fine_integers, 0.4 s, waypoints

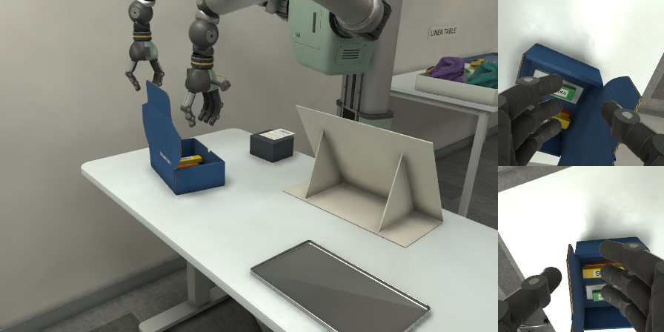R 628 -184 1013, 1 4 -100, -99 -13 -1, 34, tips 0 -27 145, 23 25 146, 0 25 147, -23 25 147. L 531 167 990, 5 -8 -100, 88 47 1, 34, tips 0 27 145, 23 -25 147, 0 -25 146, -23 -25 147. Base. Camera 822 1363 1361, -32 -87 -38, -94 34 2
62838,-18443,101326,-23400,20453,305,3414,0,-2669,14457,2303,2480,14640,0,2515,14667,-2303,2517,14674,53117,16712,98975,15726,26243,-609,3383,0,2669,14516,2303,-2487,14653,0,-2484,14636,-2303,-2485,14697,0,0,0

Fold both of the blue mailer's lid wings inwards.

63579,-16148,100797,-23130,20161,675,3361,0,-2693,14445,2303,2436,14583,0,2505,14587,-2303,2507,14680,56941,17790,100918,19952,22939,-676,3433,0,2660,14525,2303,-2513,14708,0,-2498,14710,-2303,-2474,14703,3,-5,-1
